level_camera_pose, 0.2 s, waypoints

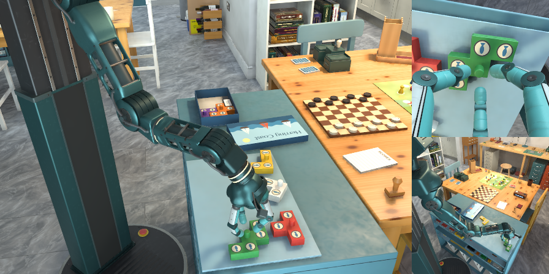R 71 708 714, 0 100 0, -97 0 25, 32, tips 0 -24 152, 21 12 152, -21 12 152. Base. Camera 773, -2 52 85, 100 5 0
R518677429500600500403500525032t500500500i500500500m500500500 B500500500

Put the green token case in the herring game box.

R518681428500600500403500525022t500506498i491495495m508495496
